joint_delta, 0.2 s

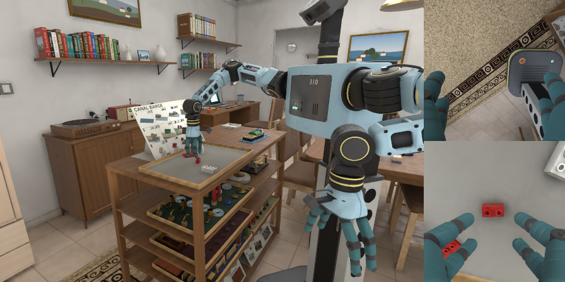R joints -49 118 22 105 -78 57 147, 423 -384 56, 0 1 -100, 48 88 1, 46, tips 18 -31 131, 19 31 131, -19 31 132, -19 -30 132. L joints 71 101 -91 138 -102 74 -52, 282 344 69, 0 0 -100, 0 -100 0, 112, tips 19 66 131, 19 -66 131, -19 -66 131, -19 66 131. Torso joints 737. Base. Camera 655 675 421, -28 -92 -27, -96 29 -2

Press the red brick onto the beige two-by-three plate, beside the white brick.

R496502502496501497498500t500501500i500500500m500500500r500500500 B500500500
